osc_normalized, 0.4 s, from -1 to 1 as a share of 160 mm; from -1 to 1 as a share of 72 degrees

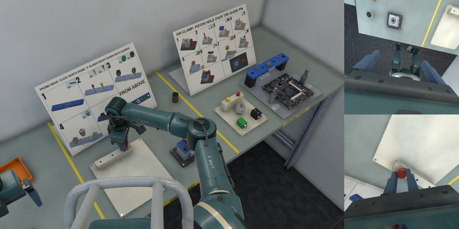R 579 -235 908, 0 0 -100, -73 69 0, 24. L 354 137 1202, 0 0 -100, 0 -100 0, 110. Base. Camera -74 -2 1860, 54 -37 -76, -57 -82 0

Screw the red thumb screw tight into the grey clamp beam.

[0.000, 0.000, 0.179, 0.000, 0.000, 0.000, 0.99, 0.000, 0.000, 0.000, 0.000, 0.000, 0.000, -1.00, 0.000, 0.000, 0.000]
